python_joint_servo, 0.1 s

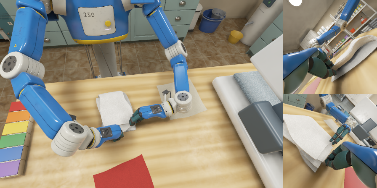R joints 69 27 -51 53 99 -78 -67, 648 -21 921, 0 0 -100, -14 99 0, 0, tips 14 47 123, 20 53 125, 5 51 124. L joints 36 34 -23 76 116 -66 -74, 604 75 935, 7 -64 -77, -8 76 -64, 4, tips 15 -35 125, 22 -54 127, 4 -54 126. Torso joints 605. Base. Camera 818 16 1532, -49 18 -85, 24 97 7
right.servo_j([1.199, 0.465, -0.884, 0.929, 1.735, -1.355, -1.171])
right.gripper.move(0.000)
right.move_thumb(0.014, 0.047, 0.123)
right.move_index(0.020, 0.053, 0.125)
right.move_middle(0.005, 0.051, 0.124)
left.servo_j([0.630, 0.602, -0.395, 1.331, 2.017, -1.155, -1.292])
left.gripper.move(0.004)
left.move_thumb(0.015, -0.035, 0.125)
left.move_index(0.022, -0.054, 0.127)
left.move_middle(0.004, -0.054, 0.126)
torso.move(0.605)
base.move(0.000, 0.000, 0.000)

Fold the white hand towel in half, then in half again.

right.servo_j([1.199, 0.465, -0.884, 0.928, 1.736, -1.356, -1.171])
right.move_thumb(0.018, 0.070, 0.111)
right.move_index(0.019, 0.035, 0.117)
right.move_middle(0.005, 0.045, 0.121)
left.servo_j([0.663, 0.595, -0.412, 1.283, 2.035, -1.174, -1.312])
left.gripper.move(0.000)
left.move_thumb(0.016, -0.049, 0.121)
left.move_index(0.020, -0.042, 0.122)
left.move_middle(0.005, -0.049, 0.124)
